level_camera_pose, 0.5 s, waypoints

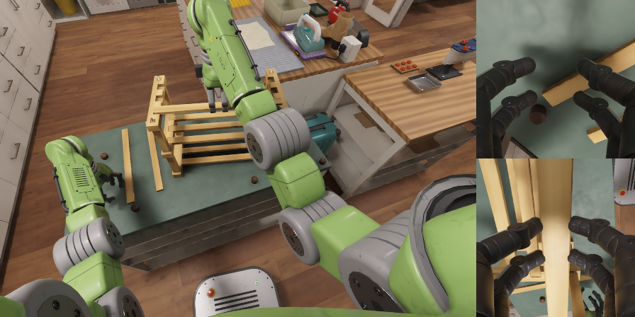R -60 460 503, 0 100 0, 11 0 -99, 21, tips 18 -18 145, 18 19 146, -18 19 146, -18 -18 146. L -475 734 334, 0 100 -1, 27 1 96, 37, tips 18 26 147, 18 -27 146, -18 -26 146, -18 27 147. Base. Camera 798, 0 84 55, 100 0 0
R485615376500600500511500401021t500500500i500500500m500500500r500500500 L381684334500600499527501596037t500500500i500500500m500500500r500500500 B500500500

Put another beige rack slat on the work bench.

R485610376500600500511500401007t500528485i500460476m500460476r500539477 L381684333500600499527501596037i500501500
